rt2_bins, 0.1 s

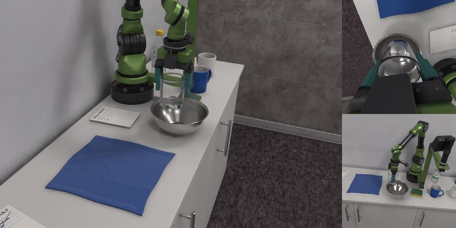R 214 236 897, 0 0 -100, 0 -100 0, 81. Camera 1123 525 1332, -83 -27 -48, -33 94 4

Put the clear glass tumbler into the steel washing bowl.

0 120 130 123 128 128 128 49
